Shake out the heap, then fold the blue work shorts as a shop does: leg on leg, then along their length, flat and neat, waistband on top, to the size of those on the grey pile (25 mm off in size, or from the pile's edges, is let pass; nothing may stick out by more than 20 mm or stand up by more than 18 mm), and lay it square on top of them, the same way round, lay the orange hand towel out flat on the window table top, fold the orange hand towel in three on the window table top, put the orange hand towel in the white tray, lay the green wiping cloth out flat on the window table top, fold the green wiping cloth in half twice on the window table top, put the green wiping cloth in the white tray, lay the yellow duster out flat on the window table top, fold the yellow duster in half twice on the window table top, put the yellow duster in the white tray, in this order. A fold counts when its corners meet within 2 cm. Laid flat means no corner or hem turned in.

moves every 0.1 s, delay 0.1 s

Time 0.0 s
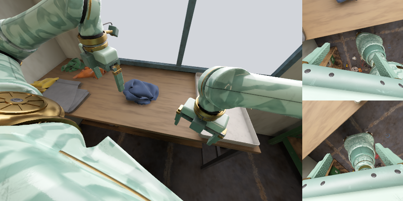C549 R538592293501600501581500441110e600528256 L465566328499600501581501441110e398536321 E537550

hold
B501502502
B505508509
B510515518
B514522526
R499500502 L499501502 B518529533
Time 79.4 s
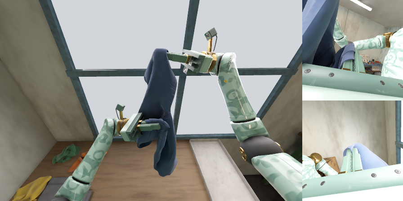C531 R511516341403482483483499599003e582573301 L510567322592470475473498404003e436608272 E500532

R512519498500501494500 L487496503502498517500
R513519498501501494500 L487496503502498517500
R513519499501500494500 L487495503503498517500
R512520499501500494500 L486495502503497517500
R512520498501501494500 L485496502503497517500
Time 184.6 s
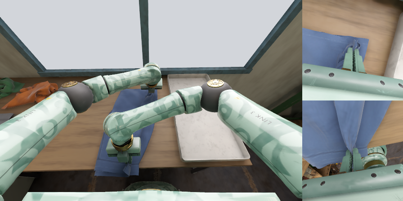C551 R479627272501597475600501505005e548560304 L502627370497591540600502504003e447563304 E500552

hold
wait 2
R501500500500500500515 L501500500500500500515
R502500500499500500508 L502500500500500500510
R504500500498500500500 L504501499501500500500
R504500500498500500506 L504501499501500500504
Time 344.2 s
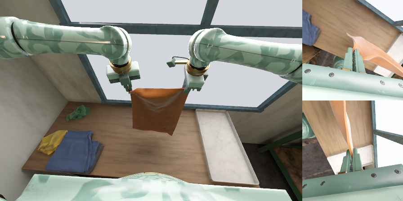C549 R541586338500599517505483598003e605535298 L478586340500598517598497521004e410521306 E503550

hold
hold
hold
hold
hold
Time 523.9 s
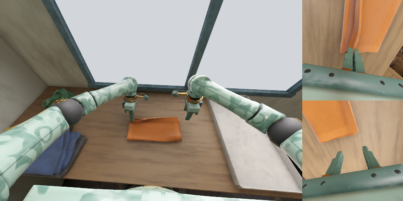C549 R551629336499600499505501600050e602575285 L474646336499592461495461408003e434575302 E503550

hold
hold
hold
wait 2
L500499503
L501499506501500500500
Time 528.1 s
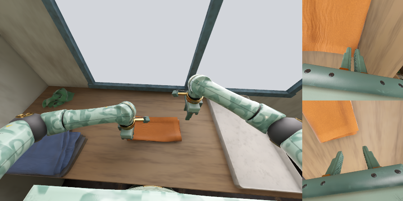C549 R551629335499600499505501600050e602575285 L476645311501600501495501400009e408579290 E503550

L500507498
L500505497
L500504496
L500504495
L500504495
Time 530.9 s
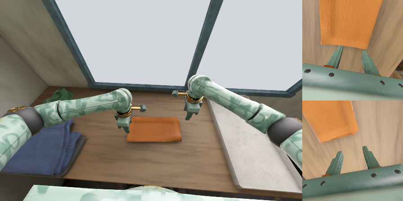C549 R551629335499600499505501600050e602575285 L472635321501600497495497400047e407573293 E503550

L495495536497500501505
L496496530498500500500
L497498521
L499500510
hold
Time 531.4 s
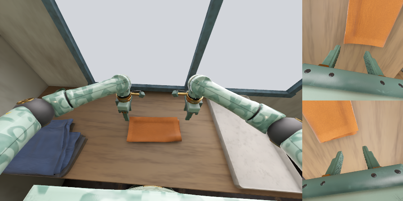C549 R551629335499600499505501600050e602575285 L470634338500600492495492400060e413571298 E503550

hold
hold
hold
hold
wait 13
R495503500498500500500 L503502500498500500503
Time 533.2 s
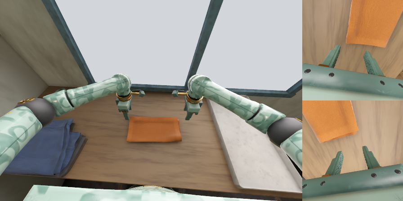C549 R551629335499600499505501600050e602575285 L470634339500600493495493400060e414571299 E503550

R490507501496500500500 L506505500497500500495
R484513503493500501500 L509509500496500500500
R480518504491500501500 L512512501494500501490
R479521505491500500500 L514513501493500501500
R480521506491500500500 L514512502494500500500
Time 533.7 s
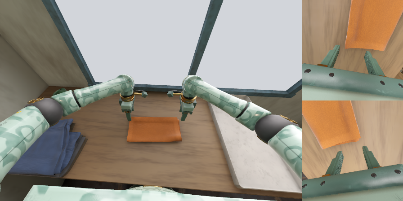C549 R545634337498599489505511599050e594577289 L474637339500599486495486401063e420572300 E503550

R480520506491500501500 L513512502495500500491
R481519505492500501500 L512512502495500500500
R486517503494500501500 L509514500496500501500
R491516501497500500500 L505516499497500500500
R496515500498500500500 L502515498498500500500
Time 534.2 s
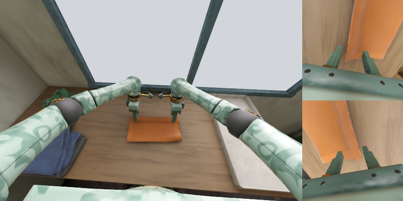C549 R535645339497596473504527596050e574578294 L480645340499597475495475403050e433574302 E503550

R498513499 L500513499499500500500
R499510499499500500500 L500511500499500500500
R499507499 L501508500
L501504499
hold
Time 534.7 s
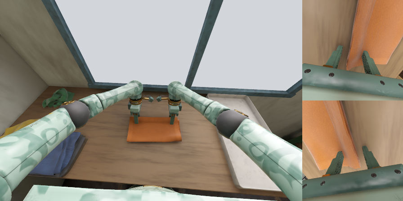C549 R534651339497595470504530595049e568579295 L481651340500596472495472404050e439577301 E503550

hold
hold
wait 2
L500499501
hold
L500500501
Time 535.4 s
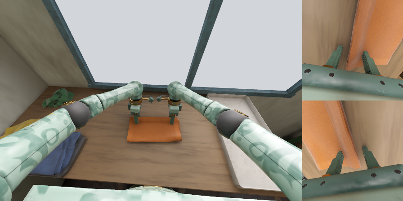C549 R534652339498596471505529595049e568579295 L481652340500596472495472404050e439577301 E503550

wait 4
L500501500
L500502499
L500503499
hold
L500503499499500500500
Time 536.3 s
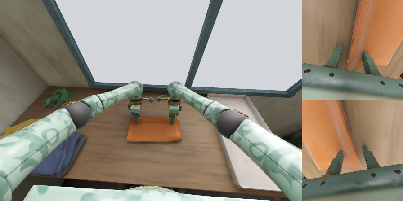C549 R534652339498596471505529595049e568579295 L481652340499596473495473404049e439577302 E503550

hold
L500502499
hold
hold
R500502500499500500493 L500502499499500500492
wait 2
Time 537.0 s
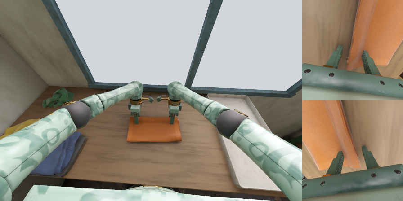C549 R534652339498596470505530595042e567579295 L481652340499596472495472404049e440577302 E503550

L500501499
R500501499500500500493 L500502499500500500492
hold
hold
R500501499
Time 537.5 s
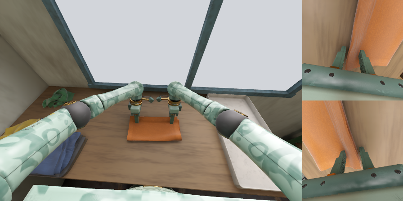C549 R534652339498595470505530595034e567579295 L481653340499596472495472404033e440577301 E503550

R500501499500500500491 L500501499500500500492
hold
R500501500
L500501499
R500501499
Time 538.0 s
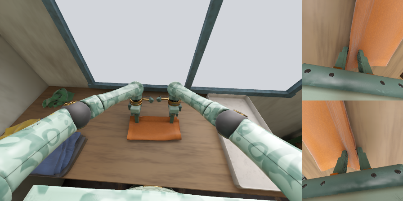C549 R534652339498595470505530595026e567579295 L481653339499596472495472404026e440577301 E503550

R500502499 L500502500
hold
L500502499
R500502499500500500490 L500502499500500500490
L500502499500500500490
L500502499500500500490
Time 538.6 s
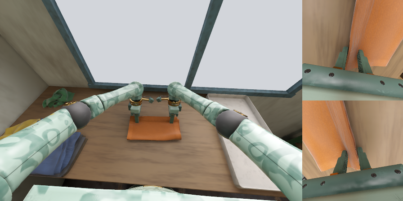C549 R534652339497596470505530595022e567579295 L481653340499596472495472404024e440577301 E503550

hold
R500502499500500500491 L500501500500500500491
hold
L500503499
R500502499
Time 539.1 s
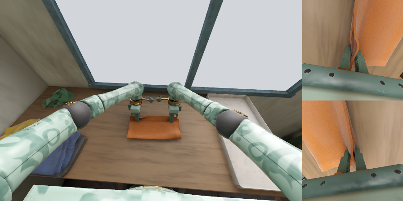C549 R534652339497595470504530595013e567579295 L481653340499596472495472404013e440577301 E503550

R500502499500500500493 L500502499
L500501499500500499490
R501503499 L500502499
R501502500 L500503499500500500497
hold
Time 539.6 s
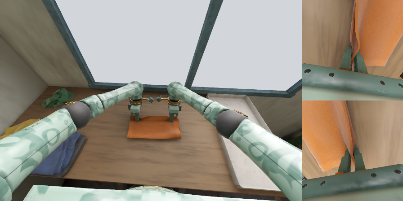C549 R534652339497595470504530595010e567579295 L481652340500596472495472404010e440577301 E503550

L500502499500500500496
hold
hold
L499502499
R501502499
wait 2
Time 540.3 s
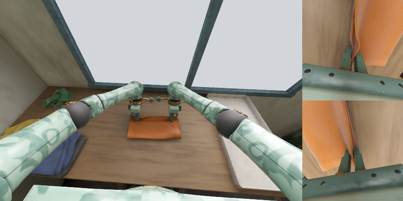C549 R534652339497595470504530595010e567579295 L481652340500596472495472404010e439577301 E503550

R501499499 L500499499
R501495498501500499500 L499495498501500501500
R501490498503500500495 L499490497502500501500
R501485497504500500500 L499485496503500501500
R500479493504500500500 L500480493504500500500
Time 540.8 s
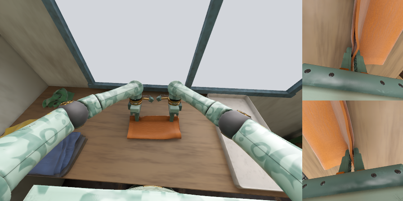C549 R534649339497596472504528596007e571579294 L481650339499596474495474404008e437577301 E503550

R499476487504500500500 L500478488504500500500
R499474482505500500500 L499475484505500500500
R500474480505500499500 L500472482505500499500
R500474480504500499500 L500471482505500499500
R500474481504500500500 L500472482505500500500
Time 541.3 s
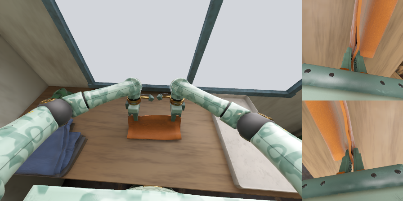C549 R534637332498598482505518598007e585578292 L481638333499599483495483402008e423573301 E503550

R499473482505500500500 L500473482505500500500
R500473481505500500500 L499473481505500500500
R500473480505500500500 L499473480505500500500
R500473480506500499500 L500472480505500500500
R500472480506500499500 L501472480505500500500
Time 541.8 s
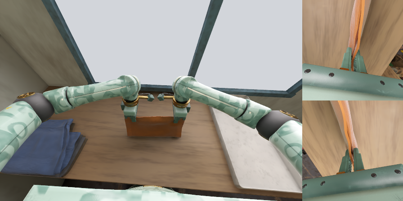C549 R534623322498600492505508600007e596573291 L480623323500600494495494400008e414566301 E503550

R501471481505500500500 L501472480505500500500
R501471482505500500500 L502471481505500500500
R501471484505500499500 L502471484505500500500
R502476488503500499500 L502476488504500500500
R502483492502500500500e504490502 L502483492503500500500
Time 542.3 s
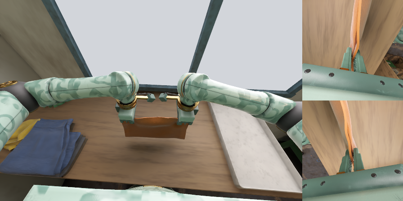C549 R534608312499600503505497600007e602563292 L481608313500600504495504400008e410556303 E503550

R501491497 L502491496
L501497499
hold
hold
hold
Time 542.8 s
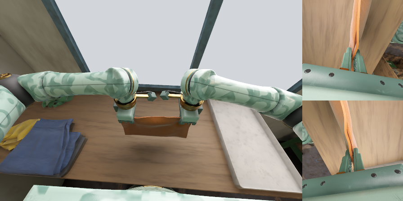C549 R535603310499600505505495600007e604560292 L482603311500600506495506400008e410552304 E503550

hold
L500500499
L500500498
hold
hold
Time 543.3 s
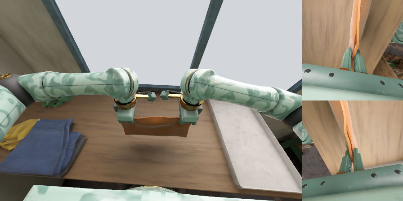C549 R535603310499600505505495600007e604560292 L482604311500600506495506400008e410553304 E503550

L500499500
hold
hold
hold
hold
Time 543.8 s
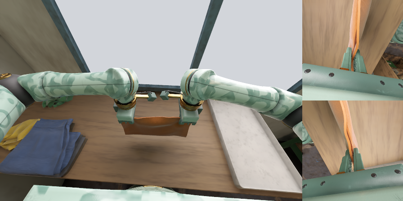C549 R535603310499600505505495600007e603560292 L482603311500600506495506400008e410552304 E503550

hold
E499501
E486502
E460505
E426509
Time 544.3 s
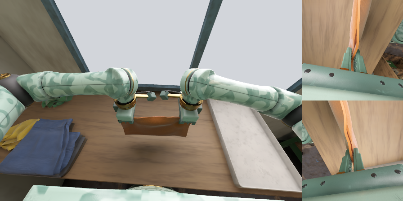C549 R534603311499600505504495600007e603560293 L481603311500600506496506400008e409552303 E502550

E394514
E370517
R500500499501500500500 E357518
E357518
E370516
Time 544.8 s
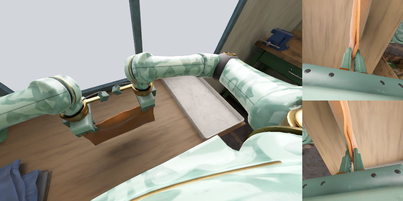C553 R489602316496600504452495587007e557559337 L443602289497600505548506413008e386551245 E471554

R500499500 E395513
E430509
hold
hold
hold
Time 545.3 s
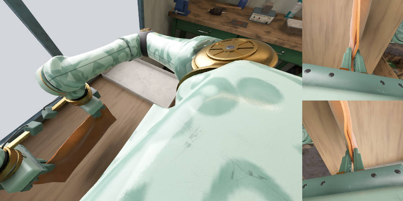C557 R449601299495600502414495551007e497558351 L423601253494600503586506449008e396550186 E441558

hold
hold
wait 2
L501500500500500500505
L501500500500500500492
L500499500
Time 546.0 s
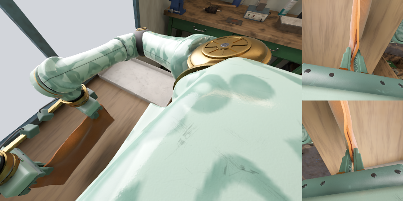C557 R448601298495600501413495550007e495558351 L423601251494600503587506450011e397550184 E440558

hold
hold
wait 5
B500500499
B501498494
B502494485
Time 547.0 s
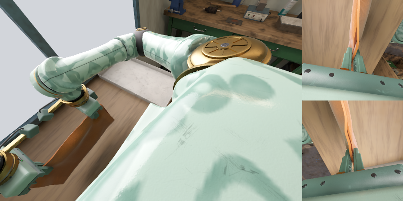C557 R448601298495600501413495550007e495558351 L423601251494600503587506450007e397550184 E440558

L501500501 B503489475
B504485465
B506482455
B507478446
B507475439
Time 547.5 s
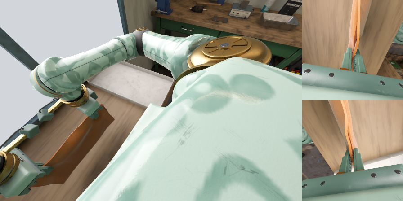C557 R448601298495600502413495550007e495558351 L423601252494600503587506450007e397550185 E440558

B507472433
B508470427
B509468423
B509467420
B509466418
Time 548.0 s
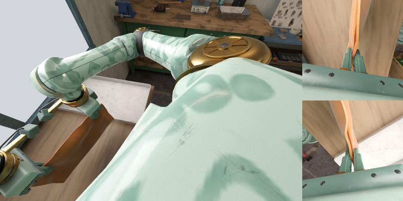C557 R448601298495600502413495550007e495558351 L423601252494600503587506450007e397550185 E440558

B509466418
B508467420
B508468423
B508470426
B508472432
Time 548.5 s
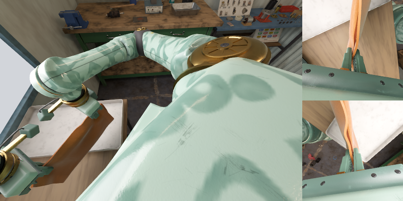C557 R448601298495600501413495550007e495558351 L423601251494600503587506450007e397550184 E440558

B507475438
B506478446
B506481454
B505485464
B503489474
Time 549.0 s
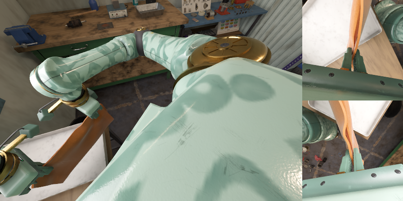C557 R448601298495600501413495550007e495558351 L423601251494600503587506450007e397550184 E440558

B502493483
hold
hold
hold
hold
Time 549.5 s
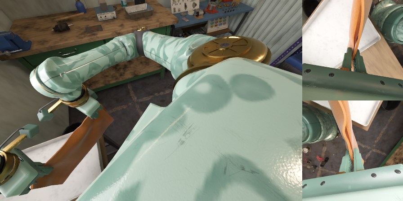C557 R448601298495600501413495550007e495558351 L423601251494600503587506451007e397550184 E440558

hold
hold
hold
hold
hold
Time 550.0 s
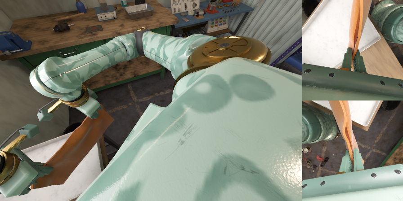C557 R448601298495600502413495550007e495558351 L423601251494600503587506451007e397550184 E440558

hold
E504500
E521499
E548498
E581497
E611496
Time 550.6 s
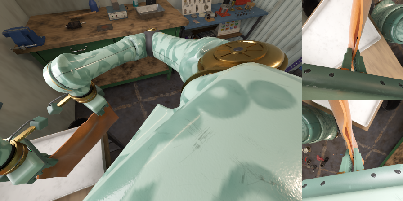C557 R455601304495600502420495559007e508558351 L426601260495600503580506441007e392550197 E446558

E636495
E651494
E657494
E653494
E639495
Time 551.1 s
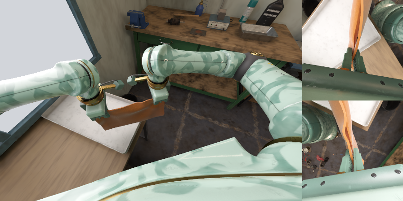C555 R515601317498600505481495598007e586558316 L464602305498600506519506402007e396551281 E489556

E616496
E585497
E551498
hold
hold
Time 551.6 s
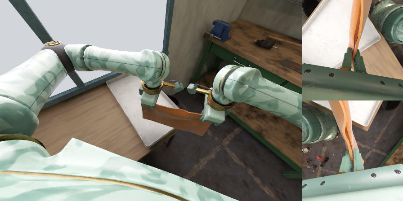C554 R555602300501600505532495595007e616558264 L505602315502600506468506405007e434551328 E519555

hold
hold
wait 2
R492499499500503500500 L494499504500503500500
R483499500499506500500 L487499509499506500500
R471499501499510501500 L478499514499510500500
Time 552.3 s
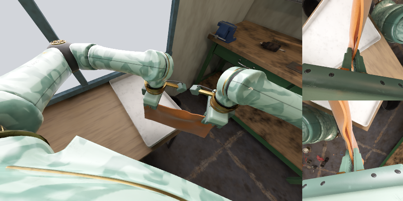C554 R555602299501600505535495593007e616558262 L505602316502600506465506407007e434551329 E520555

R463499501499512501500 L473499518499512501500
R460499501499514501500 L471499520499514501500
R460499501499514501500e470496525 L472499520499514501500
R461498501499514502500 L472498521499514501500
R462498500498513502500 L472498522499514501500
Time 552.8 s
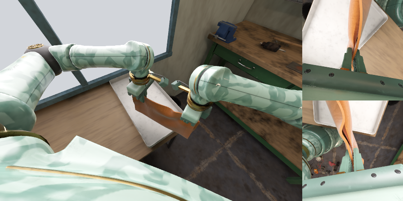C554 R536602299501600503555497584007e603555275 L492602325502600503445504416007e419552325 E520555

R462498501499513501500 L472498522499514501500
R461500501499514501500e467497517 L473500522499514501500
R463503501499514501500 L477504519499514501500
R466506500500513501500 L482507517500513501500
R468507500501513501500 L485508517501513500500
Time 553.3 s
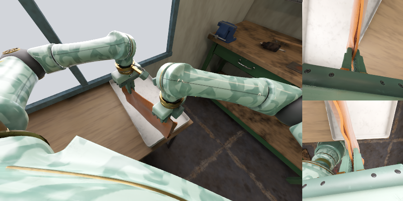C554 R516602300500600500574500567007e586552285 L478602337501600500426501433007e408552320 E520555

R469508500500513501500 L486509516501513500500
R474510502500511501500e476509503 L489512514500511500500
R483513504500508501500 L494515512500508501500e501513496
R495517505500504502500 L502518508500505501500
R504521506 L508521505500502501500
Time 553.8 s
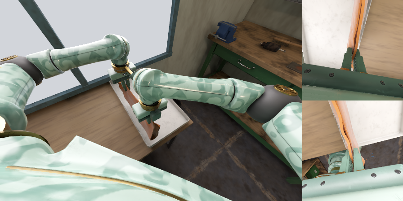C554 R501607301499600500586501551007e572555288 L471608345501600500414500449007e406557317 E520555

R509522506499501502500 L510521504500501502500
R510522506499500502500 L510520505499500502500
R512519506500500502500 L512518506499500502500
R515516507500500502500 L514516507
R516515508499500502500 L517514509500500501500
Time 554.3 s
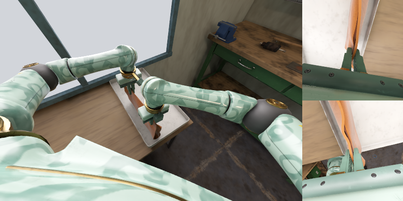C554 R505619304496600499587504550007e576564284 L476619348497600498413497451007e413563318 E520555

R516515509499500502500 L517514510499500502500
R517515510499501502500 L516514510
R516515510499501502500 L516515510500501502500
R516515510499500502500 L516515510500501502500
R515516510499500502500 L516514510499500502500
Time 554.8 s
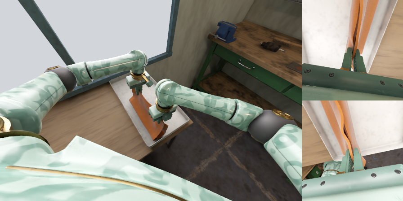C554 R514627309492600497587508549007e582570279 L485628354494600496413493451007e425568321 E520555

R516516510499500502500 L516513510499500502500
R516515510499500502500e505512491 L516514511500500502500
R516516510499500502500 L515515511500500502500
R516516509499500502500 L515515510499500502500
R515516507499500503500 L515515509499500502500
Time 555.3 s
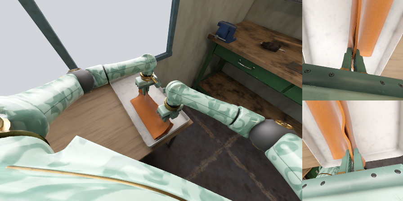C554 R522636315489599494586513549007e585575275 L493636360491599494413489451007e440571322 E520555

R514516506499501503500 L515515508500500503500
R512515506499501503500 L514514508500500503500
R511513506 L512513507499500503500
R508509506500500502500 L509510506
R506506505499500502500 L506507504500501501500
